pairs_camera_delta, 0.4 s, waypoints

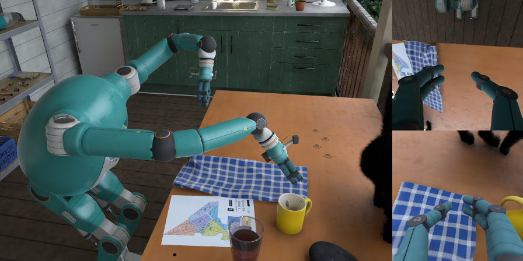R 330 153 1129, 61 75 26, -3 35 -94, 19, tips 0 -19 146, 12 18 147, -12 17 147. L 35 -117 1417, -4 98 18, 24 -16 96, 50, tips 0 34 146, 12 -33 147, -12 -33 147. Camera 783, -4 -86 -50

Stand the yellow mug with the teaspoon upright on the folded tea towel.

R: position x=-39 y=-13 z=-3 rotation rx=+1.3 ry=+1.3 rz=-3.2 grip=+10 thumb thumb_x=+0 thumb_y=-6 thumb_z=+0 index index_x=+0 index_y=+6 index_z=+0 middle middle_x=+0 middle_y=+6 middle_z=+0 | L: position x=+0 y=+0 z=+0 grip=+1 thumb thumb_x=+0 thumb_y=+0 thumb_z=+0 index index_x=+0 index_y=+0 index_z=+0 middle middle_x=+0 middle_y=+0 middle_z=+0
